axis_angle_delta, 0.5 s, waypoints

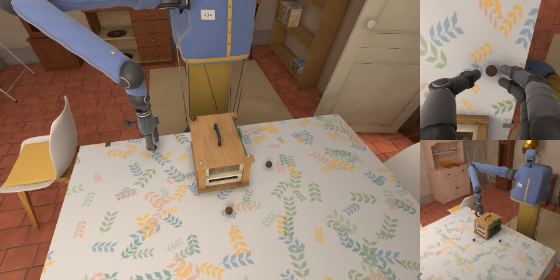R 586 -376 43, 0 0 -100, -100 0 0, 37, tips 0 -31 176, 15 29 178, -15 30 178. Base. Camera 1288 -224 785, -67 11 -73, 16 99 0

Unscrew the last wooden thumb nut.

position: 0.2 3.7 8.7; rotation: -0.02 0.00 -1.00 35.8; gripper: 3.7; index: 0.0 0.0 0.0; middle: 0.0 -0.1 0.0
base: 0.0 0.0 0.0
